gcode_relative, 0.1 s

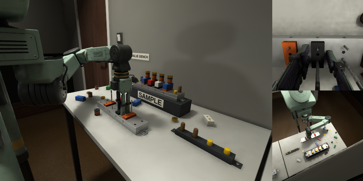R 493 -60 901, 0 0 -100, 1 100 0, 35. Base. Camera 170 -522 1175, 63 71 -32, 75 -66 1

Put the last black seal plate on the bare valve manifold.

G91 G1 X0.0 Y0.0 Z0.0 A0.0 B0.0 C0.0 S40.1
